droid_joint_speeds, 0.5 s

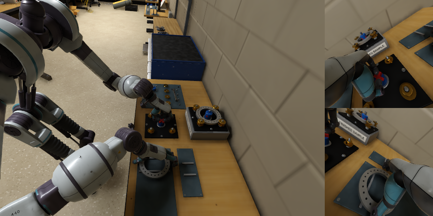R joints 36 61 -33 124 30 -67 51, 591 -303 825, -1 1 -100, 100 0 -1, 119, tips 21 -37 137, 29 152 137, 6 153 138. L joints 49 17 -46 115 4 -94 50, 638 -31 841, 0 -3 -100, -100 -1 0, 8, tips 24 -37 133, 27 -75 136, 8 -55 79. Torso joints 481. Base. Camera 548 -707 1554, 9 74 -66, 100 -5 8

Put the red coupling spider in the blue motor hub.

[0.00, 0.00, 0.00, 0.00, 0.00, 0.00, 0.00, 0.00, 0.000, 0.000, 0.000, 0.000, 0.000, 0.000, 0.000, 0.000, 0.000, -0.02, 0.00, 0.00, -0.02, -0.01, 0.03, 0.00, 1.00, 0.000, 0.000, 0.000, 0.000, 0.000, 0.000, 0.000, 0.000, 0.000, 0.000, 0.000, 0.000, 0.000]
